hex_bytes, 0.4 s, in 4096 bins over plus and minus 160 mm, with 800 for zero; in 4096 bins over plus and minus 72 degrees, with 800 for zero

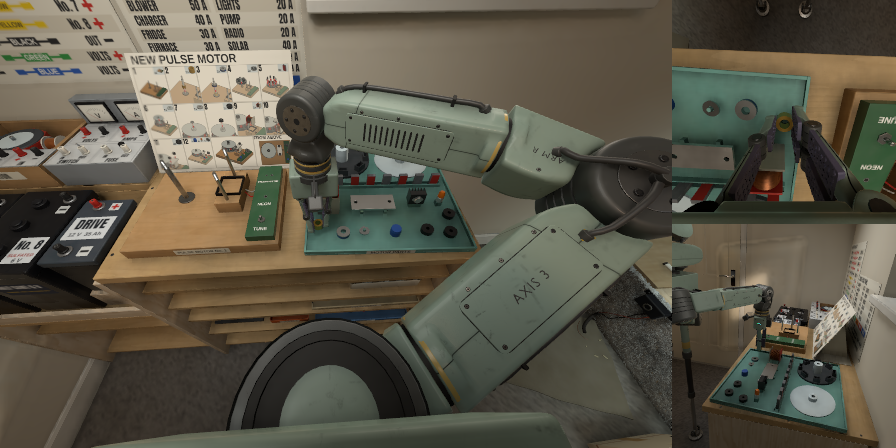R -40 409 336, 0 100 0, -100 0 -9, 19. Base. Head -3 52. Camera 468, 0 78 62, 100 0 0

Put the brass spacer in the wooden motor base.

68FBB74D8800800800EB9800800800800800
